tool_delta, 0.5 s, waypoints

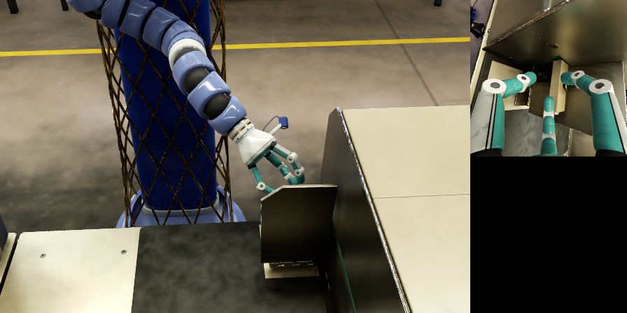R 121 828 854, 68 50 -54, -23 -55 -80, 42, tips 0 -29 147, 25 14 146, -25 15 147. Camera 1869, 0 66 75, 100 1 0

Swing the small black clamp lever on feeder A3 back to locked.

R494527415502498505501t500499500i500500500m500500500
